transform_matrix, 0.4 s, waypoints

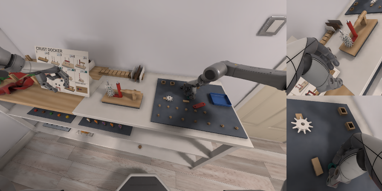R 612 -308 28, -21 -10 -97, 87 43 -23, 4, tips 17 37 122, 19 65 123, 7 48 69, -11 46 60. L 511 406 204, 0 0 -100, -78 62 0, 30, tips 15 -28 135, 26 -74 136, 7 -74 135, -11 -44 71. Base. Head 0 46. Camera 135 1 533, 70 0 -72, 0 -100 0
right matrix: -0.442 0.872 -0.210 0.612 0.897 0.430 -0.104 -0.308 0.000 -0.235 -0.972 0.028; gripper: 0.004; thumb: 0.017 0.037 0.122; index: 0.019 0.065 0.123; middle: 0.007 0.048 0.069; ring: -0.011 0.046 0.060
left matrix: -0.624 -0.782 0.001 0.511 -0.782 0.624 -0.003 0.406 0.001 -0.003 -1.000 0.204; gripper: 0.030; thumb: 0.015 -0.028 0.135; index: 0.026 -0.074 0.136; middle: 0.007 -0.074 0.135; ring: -0.011 -0.044 0.071
base: 0.000 0.000 0.000
head: 0.002 0.797

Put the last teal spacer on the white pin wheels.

right matrix: -0.332 0.917 -0.219 0.617 0.943 0.323 -0.078 -0.263 -0.001 -0.233 -0.973 0.128; gripper: 0.000; thumb: 0.018 0.042 0.121; index: 0.020 0.061 0.122; ring: -0.011 0.045 0.061
left matrix: -0.624 -0.782 0.001 0.511 -0.782 0.624 -0.003 0.406 0.002 -0.003 -1.000 0.204
head: 0.003 0.797
